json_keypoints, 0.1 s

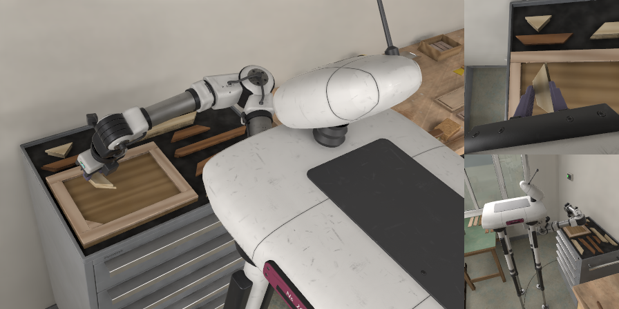R 666 219 87, 43 9 -90, 22 -98 1, 30. Base. Camera -195 521 978, 56 -49 -67, -57 -81 12
{"arm": {"points": [613.7, 207.8, 194.4, 660.2, 242.9, 86.5, 671.3, 194.1, 87.0]}, "base": [0.0, 0.0, 0.000]}

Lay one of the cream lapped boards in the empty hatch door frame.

{"arm": {"points": [577.1, 208.4, 188.6, 616.8, 245.6, 81.1, 628.1, 227.8, 81.2]}}
